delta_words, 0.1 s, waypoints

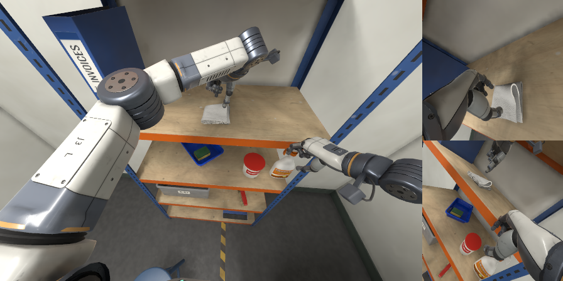R 270 379 260, -15 94 31, -39 -35 85, 25, tips 15 19 124, 15 75 125, 6 43 74, -10 40 66, -21 39 59. L 34 279 461, -11 99 4, 43 8 -90, 32, tips 15 -14 125, 15 -79 125, 6 -44 75, -10 -40 66, -21 -40 60. Camera 1665, 0 74 67, 100 0 0

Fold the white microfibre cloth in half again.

R right 0 tipaway 0 close 1t500500500i500499500m500500500r500500500l501500499 L left 1 up 2 away 1 tipaway 2 ccw 7 tipright 9 open 1t500501500i500500500m500500500l500500500
